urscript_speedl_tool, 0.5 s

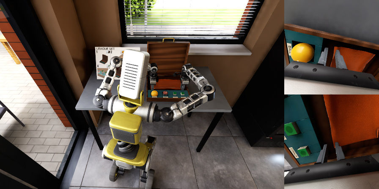R 346 827 940, 0 100 0, 3 0 100, 24. L 87 827 947, 0 100 0, 3 0 100, 24. Base. Camera 860, 0 69 72, 100 1 0

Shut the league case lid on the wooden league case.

speedl(in_tool([0.017, 0.023, -0.128, -0.14, -0.01, 0.00]), a=5) # right
rq_move(201) # right
speedl(in_tool([0.032, -0.008, -0.112, 0.00, 0.00, 0.00]), a=5) # left
rq_move(199) # left
set_base([0.000, 0.000, 0.000])
